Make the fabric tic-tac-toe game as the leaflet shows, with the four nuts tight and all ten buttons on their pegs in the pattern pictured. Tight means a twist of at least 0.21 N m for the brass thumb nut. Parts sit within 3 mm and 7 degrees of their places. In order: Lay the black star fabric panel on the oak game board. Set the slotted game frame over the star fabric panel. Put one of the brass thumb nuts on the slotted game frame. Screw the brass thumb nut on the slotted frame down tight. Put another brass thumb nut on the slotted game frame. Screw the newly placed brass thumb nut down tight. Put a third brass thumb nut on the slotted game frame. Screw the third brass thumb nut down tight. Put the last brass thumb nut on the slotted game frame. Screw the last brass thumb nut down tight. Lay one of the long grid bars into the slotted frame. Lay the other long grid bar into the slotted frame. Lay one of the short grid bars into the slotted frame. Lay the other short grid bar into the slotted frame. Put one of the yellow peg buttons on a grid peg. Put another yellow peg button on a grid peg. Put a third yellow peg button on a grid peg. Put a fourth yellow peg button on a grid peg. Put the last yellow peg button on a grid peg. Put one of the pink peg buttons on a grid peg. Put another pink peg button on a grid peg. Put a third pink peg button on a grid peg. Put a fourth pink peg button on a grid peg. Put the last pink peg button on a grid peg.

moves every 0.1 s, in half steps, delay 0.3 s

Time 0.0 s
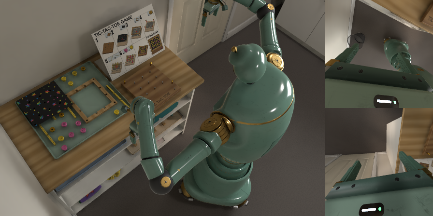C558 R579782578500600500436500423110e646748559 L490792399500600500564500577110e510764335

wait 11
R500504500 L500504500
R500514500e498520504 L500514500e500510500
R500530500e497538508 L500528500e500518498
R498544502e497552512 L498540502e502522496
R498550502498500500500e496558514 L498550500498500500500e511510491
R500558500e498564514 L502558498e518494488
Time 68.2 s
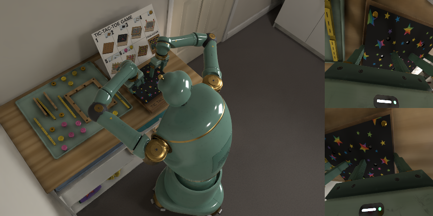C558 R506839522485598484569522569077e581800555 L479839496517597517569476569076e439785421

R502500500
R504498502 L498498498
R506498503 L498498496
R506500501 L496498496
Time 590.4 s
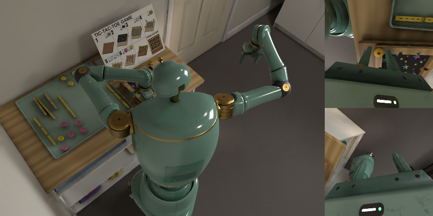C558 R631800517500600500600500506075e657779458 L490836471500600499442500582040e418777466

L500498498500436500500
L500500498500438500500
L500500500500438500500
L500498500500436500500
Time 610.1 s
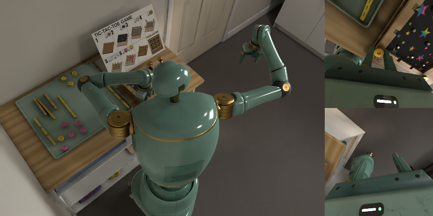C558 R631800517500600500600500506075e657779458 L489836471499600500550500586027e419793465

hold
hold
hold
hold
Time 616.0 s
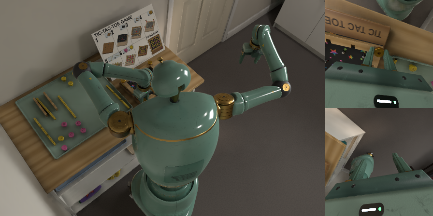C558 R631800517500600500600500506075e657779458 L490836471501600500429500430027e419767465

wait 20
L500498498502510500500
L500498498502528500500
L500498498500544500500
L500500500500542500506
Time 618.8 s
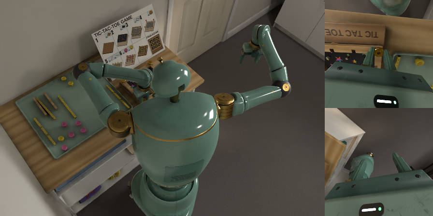C558 R631800517500600500600500506075e657779458 L490836471500600500414500449027e418769465

L500500498500516500500
L500500498500516498500
L500500500500516498500
L500500500500516500500
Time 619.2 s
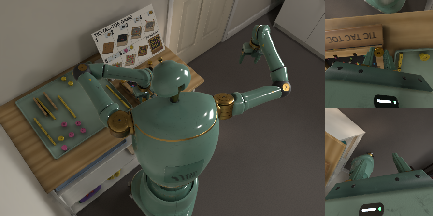C558 R631800517500600500600500506075e657779458 L490836471500600500408500461027e418770465

L500500500500514500500
hold
hold
L500498498500500500514e502486500
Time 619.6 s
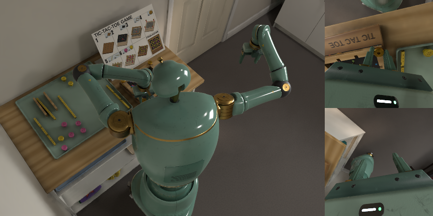C558 R631800517500600500600500506075e657779458 L490836471501600500404501472027e418772465

L500498498500500500513
hold
hold
L500500500
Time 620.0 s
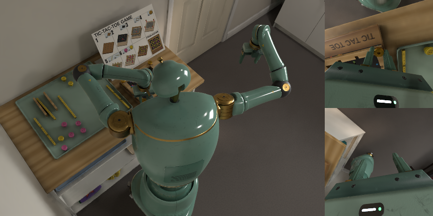C558 R631800517500600500600500506075e657779458 L490836471501600500403501475035e418771465

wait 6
L500500498
L498502498500500500460
hold
hold
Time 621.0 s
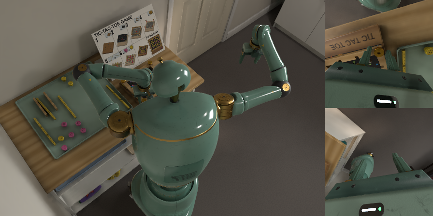C558 R631800517500600500600500506075e657779458 L490836471501600500403501475040e418770465

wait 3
L500502498500502500500
L500502498500504500500
L500502498500506500500
L500500498500506500500
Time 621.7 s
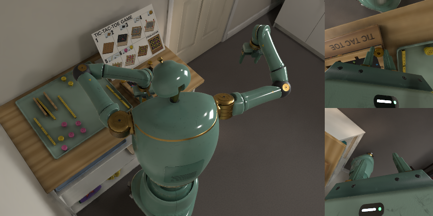C558 R632800517500600500600500506075e657779458 L490836471501600500403501475026e418771465

L500500498500506500500
L500500498500508500500
L500500500500508500500
L500500500500506500500
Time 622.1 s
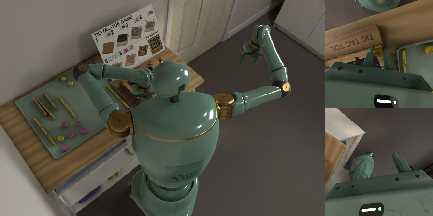C558 R631800517500600500600500506075e657779458 L490836471501600500402501478026e418771465

L500500500500506500500
L500500500500506500500
L500500500502506500500
L500500500502506500500
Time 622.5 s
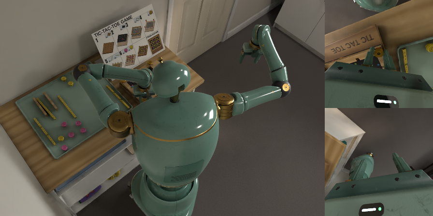C558 R631800517500600500600500506075e657779458 L490836471501600499401500483026e418771465

L500500500500506500500
hold
L500500498500504498500
L500500498500506500500
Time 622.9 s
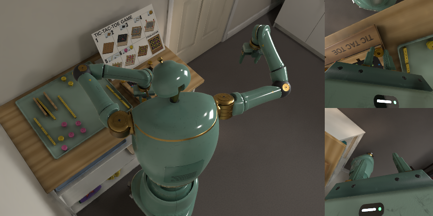C558 R631800517500600500600500506075e657779458 L490836471500600500401500488026e418771465

L500500498500506500500
L500500498500506500500
L500500498500506500500
L500500498500504500500
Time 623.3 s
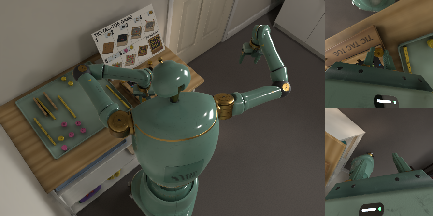C558 R631800517500600500600500506075e657779458 L490836471500600500400500492025e418772465

L500500500500504498500
L500500500500506498500
L500500500500506500500
L500500500500506500500
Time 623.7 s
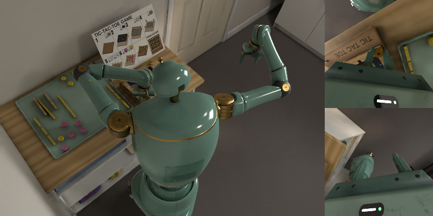C558 R631800517500600500600500506075e657779458 L490836471500600500400500495025e418772465

L500500500500506500500
L500500500500506500500
L502500500502508500500
L502502500502508500500
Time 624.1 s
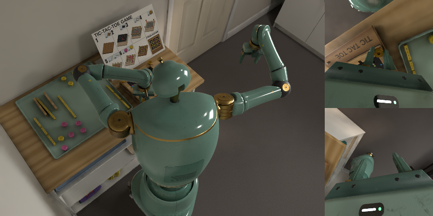C558 R631800517500600500600500506075e657779458 L490836471501600499400501499025e418773465

L500502500500508500500
L500502498500508500500
L500502500500508500500
L500502500500510500500
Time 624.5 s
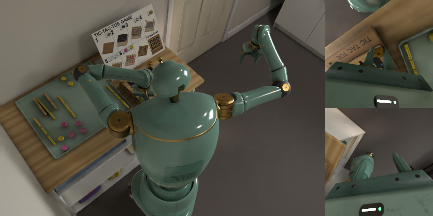C558 R631800517500600500600500506075e657779458 L490836471500600500400500502025e418773465

L500502500500510500500
L500502500500508500500
L502502500500508500500
L502502500500510498500
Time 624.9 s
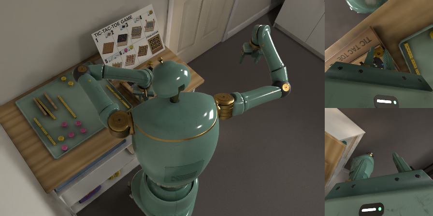C558 R631800517500600500600500506075e657779458 L490836471500600500400500507025e418773465

L502502500500510498500
L500502500500510500500
L500502500502510500500
L500500500502508500500
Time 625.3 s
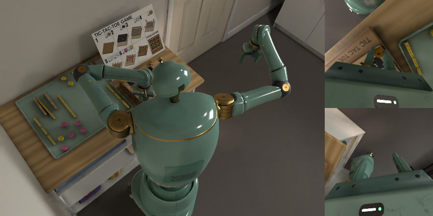C558 R631800517500600500600500506075e657779458 L489836471501600499401501511025e418774465

L500500500500508500500
L500500500500510500500
L500500500500510500500
L500500500500510500500
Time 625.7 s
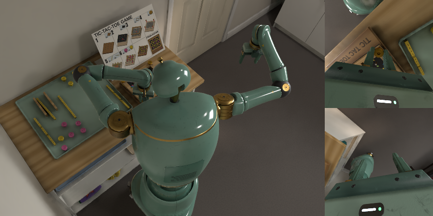C558 R631800517500600500600500506075e657779458 L489836471501600500401501514025e417774465

L500500500500510500500
L500500500500510498500
L500500500502510498500
L500500500502510500500
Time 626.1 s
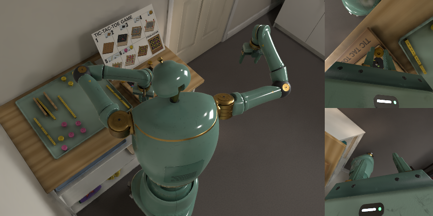C558 R631800517500600500600500506075e657779458 L489836471500600499402500519025e417775465

L502500500500510500500
L502500500500510500500
hold
hold
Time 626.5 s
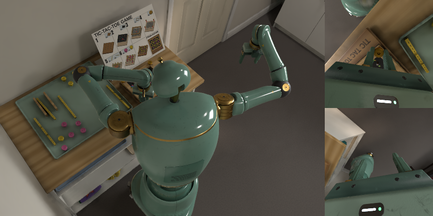C558 R631800517500600500600500506075e657779458 L489836471501600500403501523025e417775465

hold
hold
hold
hold
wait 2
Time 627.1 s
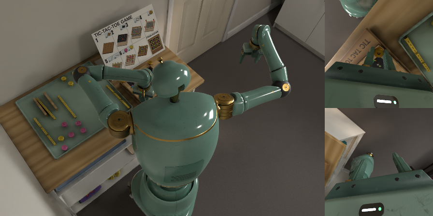C558 R631800517500600500600500506075e657779458 L489836471501600500403501525025e417775465

hold
hold
hold
hold
L502500500500502500515
L502500500500502500513
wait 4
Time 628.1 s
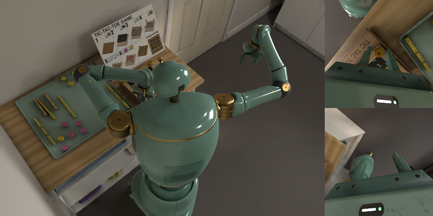C558 R632800517500600500600500506075e657779458 L490837471500600500403500526038e418775465

L500490498500498500500
L498480498
L498474498502494500500
L498476498502492502500
L494478501500488502500
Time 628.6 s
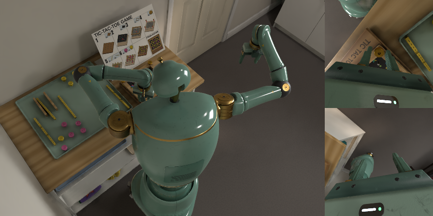C558 R631800517500600500600500506075e657779458 L490836471500600499403501526038e418775465

L490484503500482500497
L479492504500476500507
L467500506500472500497
L459502509500468500500
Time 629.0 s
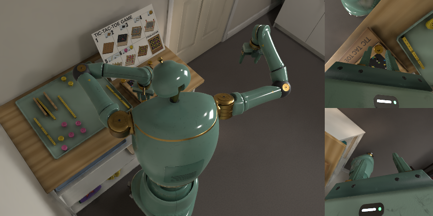C558 R632800517500600500600500506075e657779458 L489831471499600500402499520038e417770465

L454504511500466500496
L452502511500466500500
L452502511500466500500
L452502511500466500500
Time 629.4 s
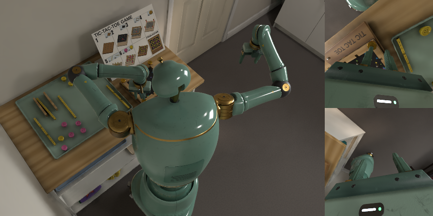C558 R631800517500600500600500506075e657779458 L483830473500600500400500500032e412769460

L452500513500464502494
L450500512500464502500
L450502512500466500497
L452504513500468500500
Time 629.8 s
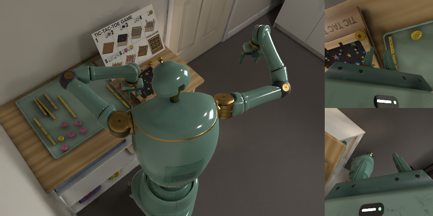C558 R631800517500600500600500506075e657779458 L473831475500600500403500475028e404769451

L456506511500468500500
L467508510500472502500
L475510509502476502500
L479512508502484500500
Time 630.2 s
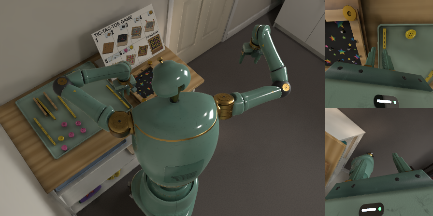C558 R631800517500600500600500506075e657779458 L462832478500600500412500452019e399770443

L481514506500488500503
L481516508500492500500
L483518510500496500495
L485524510500496500500
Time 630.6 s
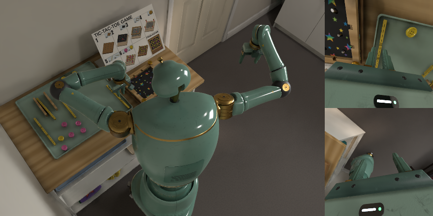C558 R632800517500600500600500506075e657779458 L456834480500600500422500437019e396771439

L487526511
L491522507500496500500
L493516505
L496510502
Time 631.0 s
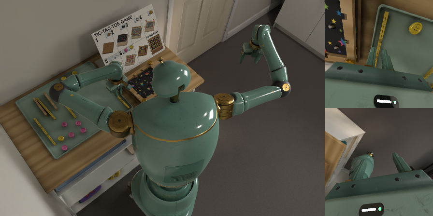C558 R631800517500600500600500506075e657779458 L453838482500600500425500434017e395774438

hold
hold
hold
hold
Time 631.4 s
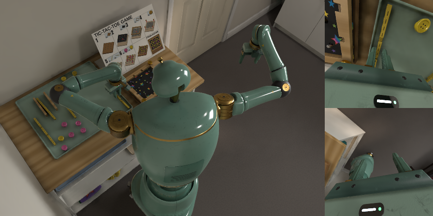C558 R631800517500600500600500506075e657779458 L451842483500600500427500432017e395777438

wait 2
L500502500
L502506500
L502510500
L500512500
L500512500
L502512498
